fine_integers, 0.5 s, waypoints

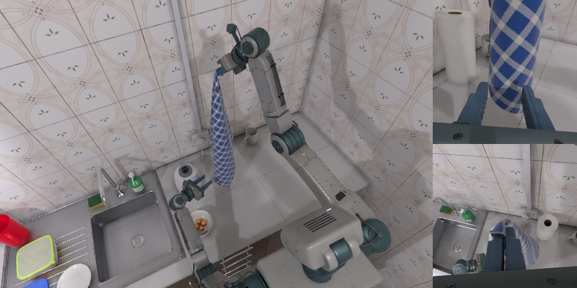R 726 -26 1682, 60 31 -74, 33 -94 -13, 2. L 686 122 1071, 40 -89 -24, -91 -41 0, 40. Camera -10 277 2236, 60 -20 -77, -41 -91 -8
72599,-2642,168230,-26933,-3899,-10029,194,68628,12213,107053,17257,-11184,13495,4028

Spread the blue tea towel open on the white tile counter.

72427,-2429,168255,-26805,-7384,-10639,21,68623,12219,107056,17259,-11185,13495,4028
